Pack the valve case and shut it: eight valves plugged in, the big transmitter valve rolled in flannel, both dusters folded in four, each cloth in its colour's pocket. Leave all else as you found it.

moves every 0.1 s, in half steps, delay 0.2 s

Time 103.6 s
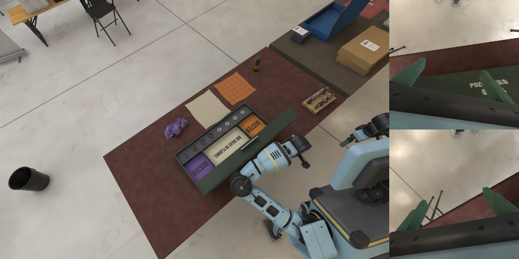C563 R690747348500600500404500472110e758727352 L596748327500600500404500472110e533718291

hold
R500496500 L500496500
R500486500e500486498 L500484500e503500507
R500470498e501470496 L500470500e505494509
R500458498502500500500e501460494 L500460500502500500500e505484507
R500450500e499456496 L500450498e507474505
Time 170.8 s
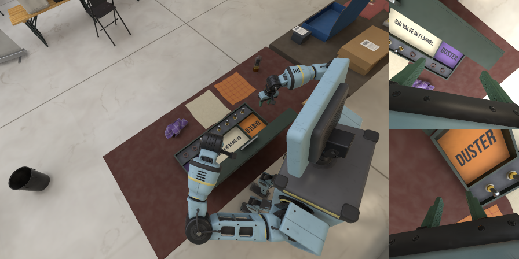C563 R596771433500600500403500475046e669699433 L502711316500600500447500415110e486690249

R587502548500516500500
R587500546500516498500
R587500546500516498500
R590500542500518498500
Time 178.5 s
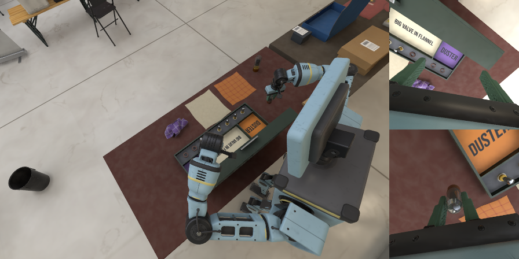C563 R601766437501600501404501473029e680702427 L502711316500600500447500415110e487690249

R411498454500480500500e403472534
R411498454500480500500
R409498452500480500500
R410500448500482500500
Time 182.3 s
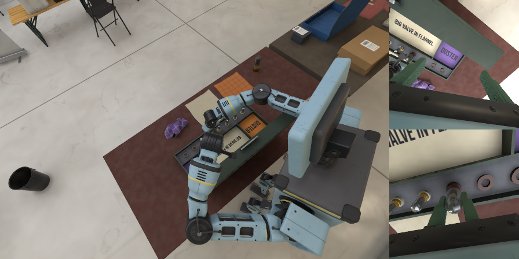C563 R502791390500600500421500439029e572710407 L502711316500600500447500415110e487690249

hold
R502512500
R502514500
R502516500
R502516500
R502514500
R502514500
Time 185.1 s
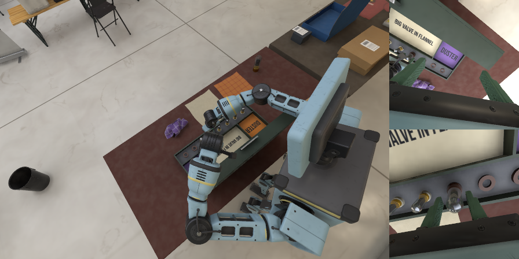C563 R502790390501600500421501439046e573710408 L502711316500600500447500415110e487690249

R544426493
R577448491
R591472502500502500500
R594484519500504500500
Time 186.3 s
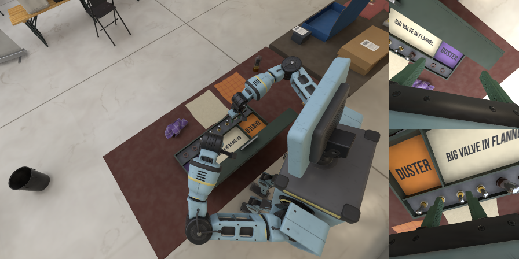C563 R545768404500600500416500445046e612692435 L502711316500600500447500415110e487690248

R586500554500506500500
R584500553500508498500
R586500554500512498500
R586502552500518500500
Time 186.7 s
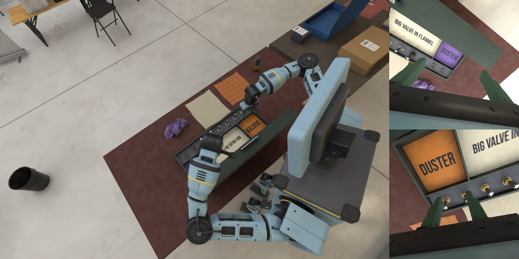C563 R564768416500600500414500449046e635693439 L502711316500600500447500415110e487690248

R589500550500520500500
R591498548500520498500
R589498548500520498500
R587500548500520500500
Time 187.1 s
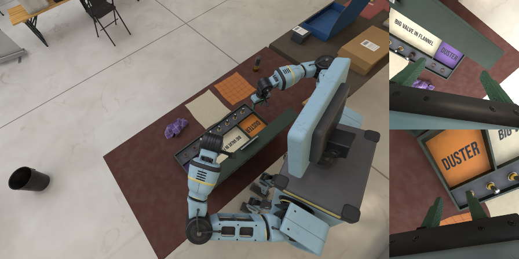C563 R583768427500600500409500460046e658697437 L502711316500600500447500415110e487690248

R585502547500520500500
R587502546500518498500e577522455
R590500544500518498500e571526452
R594500543500520500500e568526449
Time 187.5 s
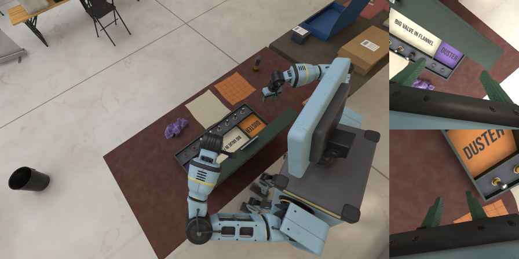C563 R602768438500600500403500474046e678701429 L502711316500600500447500415110e487690248

R592498541500522500500e560524448
R591500536500522500500e554520448
R595504535500524498500e547518449
R596498533502528498500e546514447
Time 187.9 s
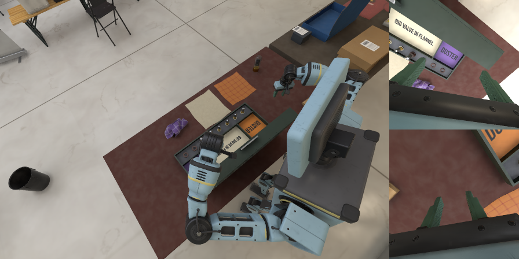C563 R624768448500600500400500491046e696708415 L502710316500600500447500415110e487690249

R599502523500530498500e542518444
R600502520500530500500
R599502515500530500500
R600502511500530498500e531506449
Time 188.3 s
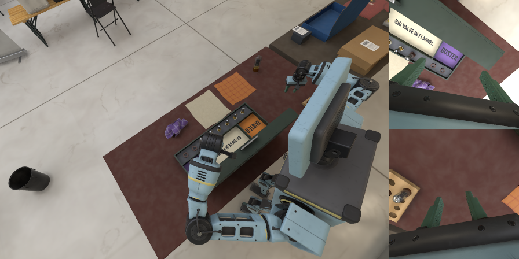C563 R643768454500600500400500509046e703710406 L502711316500600500447500415110e487690248

R600504507500528498500e527510450
R599506503500528500500e522510453
R599508501500528500500e520506455
R600508499500528498500e518504456
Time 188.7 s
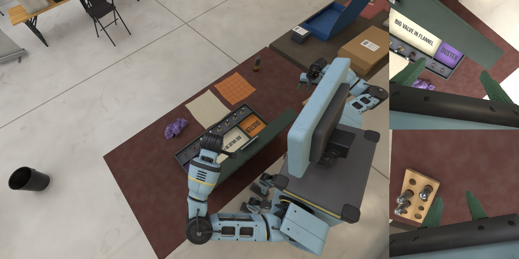C563 R664768457500600500405500530046e710712394 L502710316500600500447500415110e487689248

R600508497500530498500e515504460
R602510496500532500500e512506464
R598512495502532500500e512502468
R594514494500532498500e509502473
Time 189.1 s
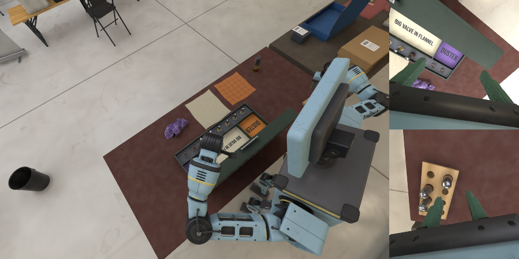C563 R686770457500600500414500551046e714714385 L502711316500600500447500415110e487690249

R589518493500532498500e505504481
R576528493500532500500e501512484
R560552494500526500500e498520489
R541572495500516498500e494528497
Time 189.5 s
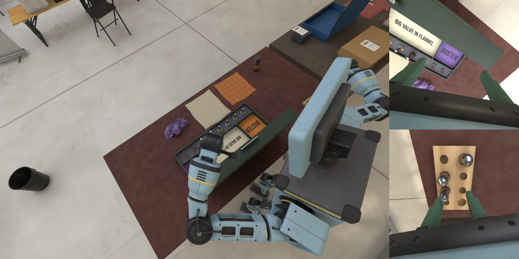C563 R707773456500600500428500570046e716715379 L502711316500600500447500415110e487689248

R521576496500508498500e492532499
R507568497
R500552500
R498536502
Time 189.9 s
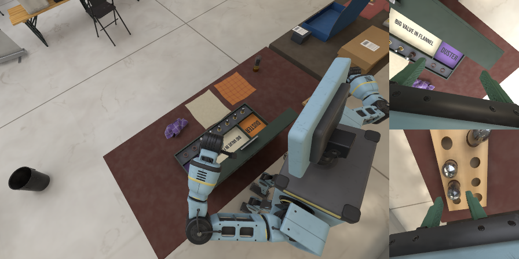C563 R717787454500600500439500579046e715720378 L502711316500600500447500415110e487690248

R500520500
hold
hold
hold
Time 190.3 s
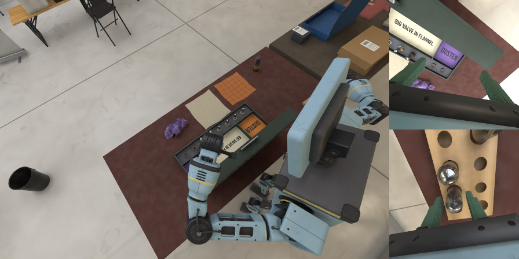C563 R717796454500600500439501579046e713723379 L502711316500600500447500415110e487690249

R500500500500500500495
hold
R500500500500500500495
hold
R500500500500500500495
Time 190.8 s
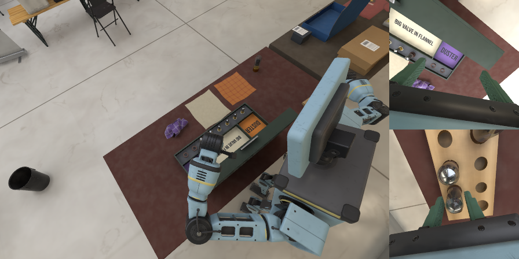C563 R717796454501600500439501579041e713723379 L502711316500600500447500415110e487690249

hold
R500500500500500500495
hold
hold
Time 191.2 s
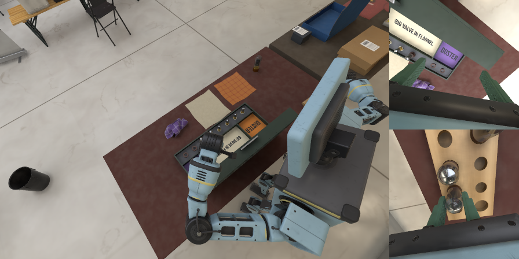C563 R717796454501600500439500579031e713723379 L502711316500600500447500415110e487690249

hold
R500500500500500500495
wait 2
R500490500
R498476500
R498456500e505488493
R500436500
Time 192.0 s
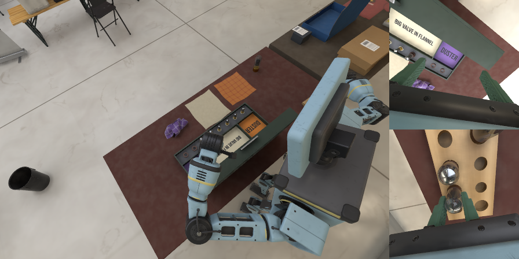C563 R717795454501600500439500579029e714723379 L502711316500600500447500415110e487690249

R498418502500498500500
R492406501500494500500e511462496
R471414503500488500500e506470501
R450432506500482500500e503476509
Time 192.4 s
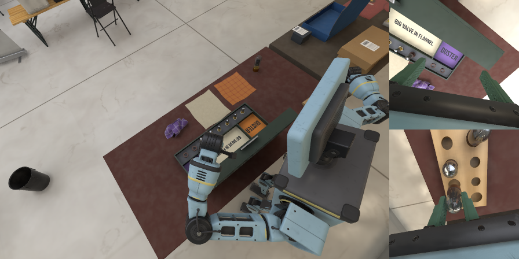C563 R716779454501600500438500578029e716716377 L502711316500600500447500415110e487690249

R432460508498474500500e497486516
R421482509500468502500e497492520
R413496507500466502500e494498523
R403496507500466500500e491500531
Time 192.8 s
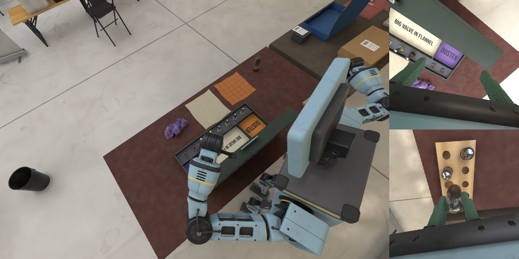C563 R706767455501600500428500570029e716712379 L502710316500600500447500415110e487690249

R399498507500468500500e488498534
R398498504500470502500e485498540
R398498502498472502500e482498544
R396498500500472500500e480498547
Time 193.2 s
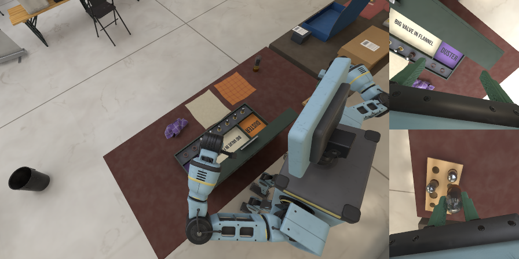C563 R686766457501600501413500550029e714712385 L502711316500600500447500415110e487690248

R397498496500472500500e478498547
R397498494500472500500e473494552
R400500493500472500500e471494552
R400498491500470502500
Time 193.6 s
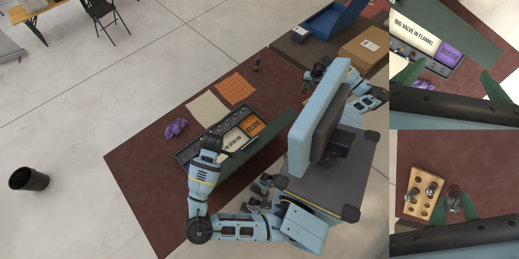C563 R664765457501600500405500530029e710711395 L502710316500600500447500415110e487689248

R401500485500470502500
R400500480500470500500
R401500473500472500500e456490553
R403500465500472502500
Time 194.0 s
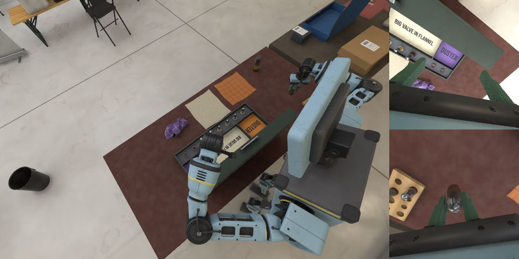C563 R642765454501600500400500508029e703709407 L502711316500600500447500415110e487689249

R407500461500476502500
R408500458498478500500
R408500456500480500500
R407500453500480500500
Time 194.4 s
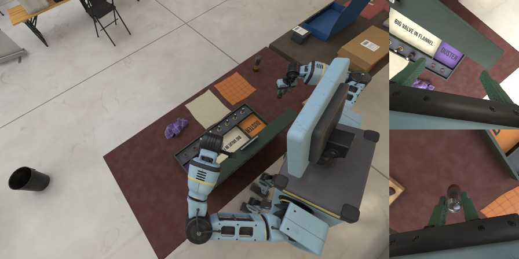C563 R621766447500600500401501488029e692705418 L502711316500600500447500415110e487690249

R409500454500480502500
R411498452498480502500
R411498450500480502500
R411498452500480500500e404474536
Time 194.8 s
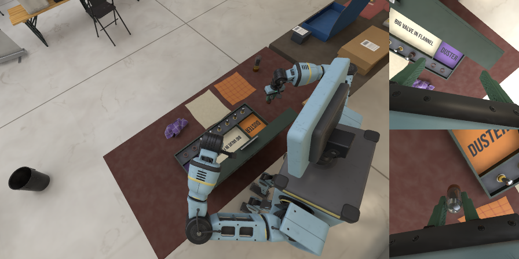C563 R601766437501600500404501473029e677701429 L502711316500600500447500415110e487690249

R411498452500480500500
R411496454500482500500
R409502452500484500500
R407500453500486502500
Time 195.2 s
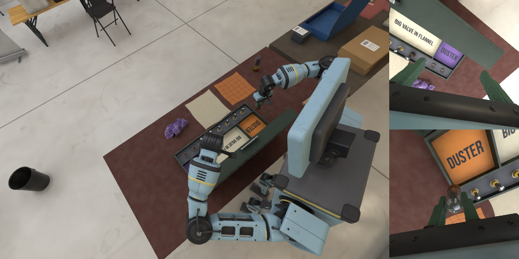C563 R581765426501600500409501458029e656696437 L502710316500600500447500415110e487689249

R407500453500488502500e396486502
R408500456500490502500e397486494
R408502456500492500500e397492486
R408500456500494500500e402496481
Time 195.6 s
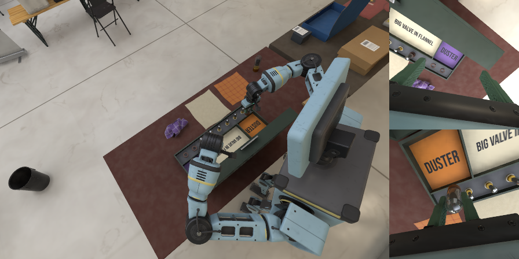C563 R562765416501600500414501449029e633693439 L502711316500600500447500415110e487690249

R408504456500492502500e403500475
R410506456500492502500e408504470
R408500456500492502500
R412500456500494500500
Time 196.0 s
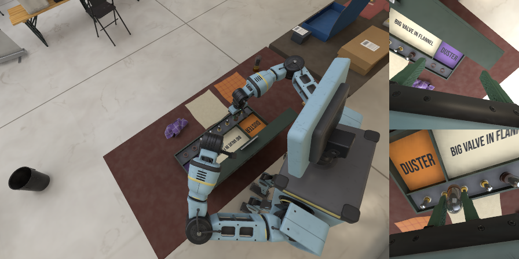C563 R542766406501600500417501444029e610692435 L502711316500600500447500415110e487690249

R429504465500494500500
R448502475
R474500487
hold
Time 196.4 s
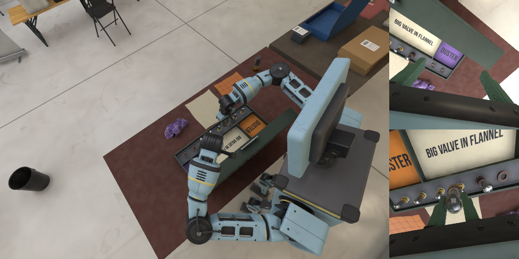C563 R523767397501600500420501440029e592694426 L502711316500600500447500415110e487690249

hold
hold
hold
B501504500
